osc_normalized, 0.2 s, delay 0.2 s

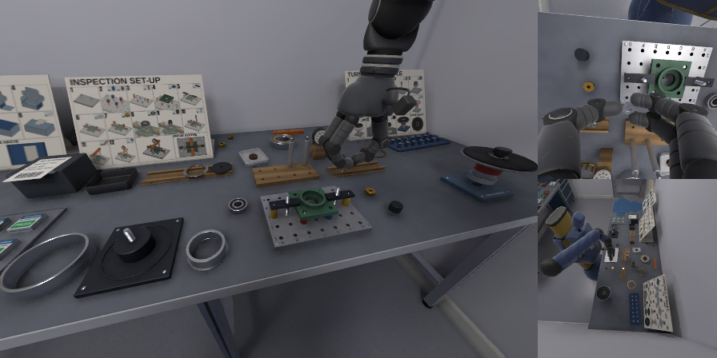R 495 -211 113, 0 4 -100, -17 99 4, 9, tips 0 -18 159, 15 13 160, -15 13 159. Base. Head -3 34. Camera 141 -9 316, 83 -4 -56, -5 -100 0

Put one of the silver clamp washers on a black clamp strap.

[-0.065, 0.167, 0.007, 0.000, 0.000, 0.000, 1.00, 0.000, 0.000, 0.000, 0.000, 0.000, 0.000, 0.000, 0.003, 0.008, 0.000, 0.000, 0.000, 0.000, 0.000]
